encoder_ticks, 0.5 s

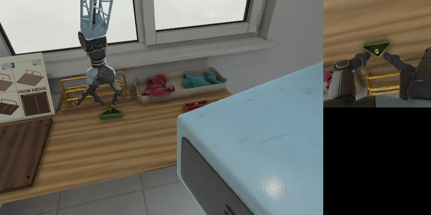R joints -15 76 -4 64 7 41 -51, 863 185 92, -1 0 -100, 50 87 0, 35, tips 0 -30 176, 30 125 157, 0 28 178, -30 123 159. Torso joints 754. Camera 63 298 611, 72 -35 -60, -46 -89 -4
1877,2913,2001,2774,2123,2510,1467,35,0,-30,176,30,125,157,0,28,178,-30,123,159,754

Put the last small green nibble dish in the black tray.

1874,2919,1999,2773,2122,2500,1470,35,0,-30,176,30,125,157,0,28,178,-30,125,157,754
